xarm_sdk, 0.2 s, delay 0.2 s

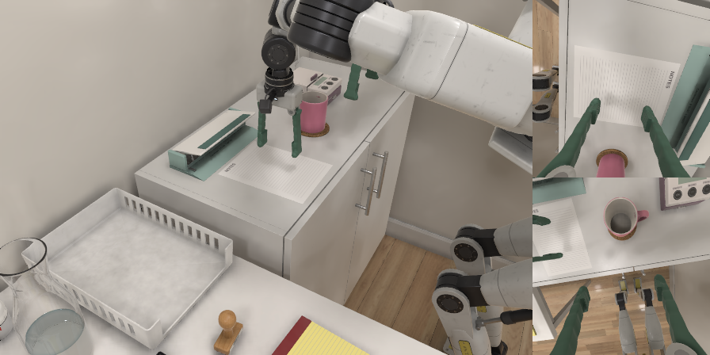R 511 46 983, 0 0 -100, 0 -100 0, 124. L 637 234 865, 0 -3 -100, 100 3 0, 80. Camera 170 1058 1469, 42 -68 -60, -85 -52 0
right.set_servo_cartesian([510.8, 45.8, 983.3, -180.0, 0.0, 0.0])
right.set_gripper_position(850)
left.set_servo_cartesian([636.8, 233.9, 865.2, -179.9, 1.9, 91.9])
left.set_gripper_position(551)

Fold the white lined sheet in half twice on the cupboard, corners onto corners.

right.set_servo_cartesian([510.7, 45.9, 983.2, -180.0, 0.0, 0.0])
left.set_servo_cartesian([634.9, 248.4, 862.5, -180.2, -0.2, 91.9])
